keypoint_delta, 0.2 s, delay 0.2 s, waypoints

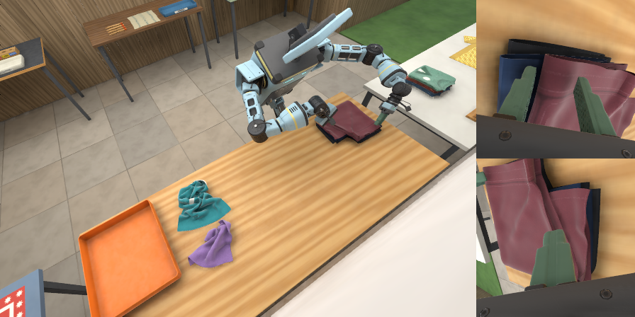R 448 915 839, 60 79 14, -65 58 -49, 0. L 755 1014 905, -40 82 -42, -70 -56 -43, 42. Base. Camera 1874, -7 82 56, 100 8 0

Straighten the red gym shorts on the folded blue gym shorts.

R500500500503498502497503497 L500501500505504502495496496 B500500500
